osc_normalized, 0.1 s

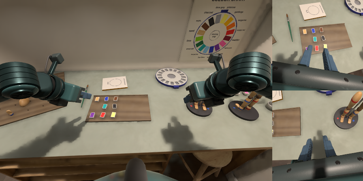R 419 -201 194, 50 9 -86, 17 -98 0, 29. L 441 193 196, 61 -22 -76, -35 -94 0, 29. Base. Head 0 41. Camera 113 -1 504, 75 0 -66, 0 -100 0

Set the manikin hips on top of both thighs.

[0.000, 0.000, 0.000, 0.000, 0.000, 0.000, 0.47, 0.000, 0.000, 0.000, 0.000, 0.000, 0.000, 0.47, 0.005, 0.099, 0.003, 0.000, 0.000]
